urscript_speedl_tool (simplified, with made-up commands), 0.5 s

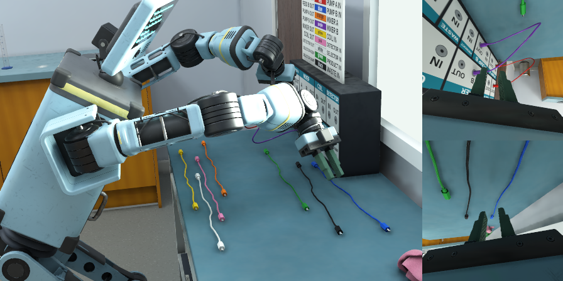R 286 604 1477, 35 76 -55, 84 1 55, 24. L 197 475 1867, 25 76 60, -91 -2 41, 24. Base. Camera 1540, -2 32 95, 100 6 0

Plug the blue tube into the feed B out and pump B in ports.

right: speedl(in_tool([0.000, 0.000, 0.000, 0.00, 0.00, 0.00]), a=5)
right: rq_move(200)
left: speedl(in_tool([0.000, 0.000, 0.000, 0.00, 0.00, 0.00]), a=5)
left: rq_move(200)
set_base([0.000, -0.160, 0.000])
